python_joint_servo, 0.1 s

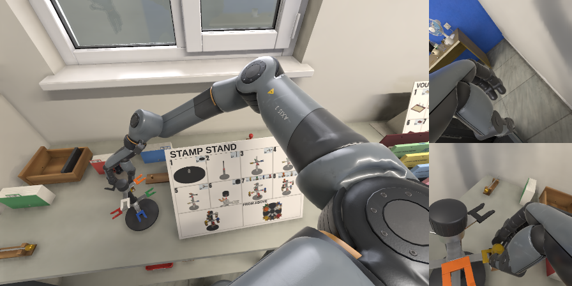R joints 89 39 -113 76 -16 36 126, 536 63 115, -35 14 -93, 39 92 -1, 12, tips 17 29 124, 24 58 126, 6 58 125, -14 43 56. L joints 108 102 -116 100 -81 114 -14, 378 445 262, 0 0 -100, 91 -42 0, 42, tips 16 -18 123, 26 -76 124, 6 -76 124, -13 -40 67. Torso joints 619. Base. Camera 121 -40 626, 61 -35 -72, -49 -87 0
right.servo_j([1.562, 0.676, -1.977, 1.325, -0.280, 0.627, 2.195])
right.gripper.move(0.012)
right.move_thumb(0.017, 0.029, 0.124)
right.move_index(0.024, 0.058, 0.126)
right.move_middle(0.006, 0.058, 0.125)
right.move_ring(-0.014, 0.043, 0.056)
left.servo_j([1.893, 1.773, -2.027, 1.739, -1.418, 1.991, -0.241])
left.gripper.move(0.042)
left.move_thumb(0.016, -0.018, 0.123)
left.move_index(0.026, -0.076, 0.124)
left.move_middle(0.006, -0.076, 0.124)
left.move_ring(-0.013, -0.040, 0.067)
torso.move(0.619)
base.move(0.000, 0.000, 0.000)

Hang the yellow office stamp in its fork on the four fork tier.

right.servo_j([1.563, 0.685, -1.979, 1.342, -0.284, 0.619, 2.197])
right.gripper.move(0.000)
right.move_thumb(0.018, 0.039, 0.121)
right.move_index(0.023, 0.049, 0.123)
right.move_middle(0.006, 0.055, 0.124)
right.move_ring(-0.013, 0.042, 0.056)
left.move_index(0.026, -0.077, 0.124)
